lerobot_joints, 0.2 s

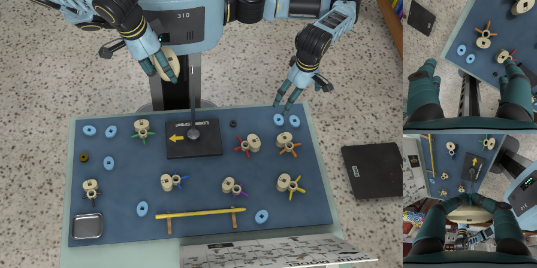R joints 149 16 -115 64 -22 101 32, 412 -36 414, -9 29 -95, -96 -29 0, 2, tips 19 -9 130, 19 9 131, -19 51 132, -19 -53 132. L joints 91 85 -66 123 -75 111 -14, 352 344 179, 0 0 -100, 57 -82 0, 112, tips 19 66 131, 19 -66 131, -19 -66 131, -19 66 131. Torso joints 615. Base. Camera 1106 1 1219, -53 5 -85, 8 100 1
{"right_j1.pos": 148.7, "right_j2.pos": 15.9, "right_j3.pos": -115.2, "right_j4.pos": 64.2, "right_j5.pos": -21.7, "right_j6.pos": 101.1, "right_j7.pos": 32.4, "right_grip.pos": 2, "right_thumb_x.pos": 18.8, "right_thumb_y.pos": -8.9, "right_thumb_z.pos": 130.5, "right_index_x.pos": 18.6, "right_index_y.pos": 9.1, "right_index_z.pos": 130.6, "right_middle_x.pos": -18.6, "right_middle_y.pos": 50.8, "right_middle_z.pos": 131.5, "right_ring_x.pos": -18.6, "right_ring_y.pos": -53.1, "right_ring_z.pos": 132.1, "left_j1.pos": 91.4, "left_j2.pos": 85.2, "left_j3.pos": -66.2, "left_j4.pos": 123.3, "left_j5.pos": -75.4, "left_j6.pos": 110.6, "left_j7.pos": -14.2, "left_grip.pos": 100, "left_thumb_x.pos": 18.6, "left_thumb_y.pos": 66.1, "left_thumb_z.pos": 131.0, "left_index_x.pos": 18.6, "left_index_y.pos": -66.1, "left_index_z.pos": 131.0, "left_middle_x.pos": -18.6, "left_middle_y.pos": -66.1, "left_middle_z.pos": 131.0, "left_ring_x.pos": -18.6, "left_ring_y.pos": 66.1, "left_ring_z.pos": 131.0, "t1.pos": 615.1, "forward.pos": 0.0, "left.pos": 0.0, "turn_left.pos": 0.0}

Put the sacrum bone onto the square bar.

{"right_j1.pos": 155.1, "right_j2.pos": 13.5, "right_j3.pos": -115.7, "right_j4.pos": 69.2, "right_j5.pos": -18.5, "right_j6.pos": 94.8, "right_j7.pos": 51.1, "right_grip.pos": 0, "right_thumb_x.pos": 18.8, "right_thumb_y.pos": 4.1, "right_thumb_z.pos": 124.5, "right_index_x.pos": 18.6, "right_index_y.pos": -10.9, "right_index_z.pos": 120.6, "right_middle_x.pos": -18.6, "right_middle_y.pos": 25.2, "right_middle_z.pos": 131.4, "right_ring_x.pos": -18.6, "right_ring_y.pos": -30.1, "right_ring_z.pos": 133.1, "left_j1.pos": 91.4, "left_j2.pos": 85.3, "left_j3.pos": -66.1, "left_j4.pos": 123.3, "left_j5.pos": -75.4, "left_j6.pos": 110.6, "left_j7.pos": -14.2, "left_grip.pos": 100, "left_thumb_x.pos": 18.6, "left_thumb_y.pos": 66.1, "left_thumb_z.pos": 131.0, "left_index_x.pos": 18.6, "left_index_y.pos": -66.1, "left_index_z.pos": 131.0, "left_middle_x.pos": -18.6, "left_middle_y.pos": -66.1, "left_middle_z.pos": 131.0, "left_ring_x.pos": -18.6, "left_ring_y.pos": 66.1, "left_ring_z.pos": 131.0, "t1.pos": 615.1, "forward.pos": -0.2, "left.pos": -0.2, "turn_left.pos": 0.0}
